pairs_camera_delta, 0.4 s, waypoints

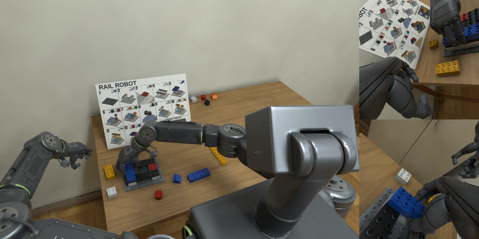R -203 201 894, -4 76 65, -94 19 -28, 32, tips 13 16 104, 20 60 105, 5 61 105, -8 35 47, -19 35 43. L -369 165 852, -4 76 64, -48 55 -68, 16, tips 14 -20 91, 14 -59 92, 5 -37 63, -8 -34 55, -18 -33 50. Base. Camera 789, 4 -76 -64

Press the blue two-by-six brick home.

R: position x=-22 y=-13 z=-21 rotation rx=+0.0 ry=+0.1 rz=+0.1 grip=+10 thumb thumb_x=+0 thumb_y=-4 thumb_z=+0 index index_x=+0 index_y=+6 index_z=+0 middle middle_x=+0 middle_y=+5 middle_z=+0 ring ring_x=+0 ring_y=-1 ring_z=+7 little little_x=+1 little_y=-2 little_z=+5 | L: position x=+0 y=+0 z=+0 thumb thumb_x=+0 thumb_y=+0 thumb_z=+1 index index_x=+0 index_y=+1 index_z=+0 middle middle_x=+0 middle_y=+0 middle_z=+0 ring ring_x=+0 ring_y=+0 ring_z=+0 little little_x=+0 little_y=+0 little_z=+0 | base forward=+0 left=+0 turn_left=+0.0
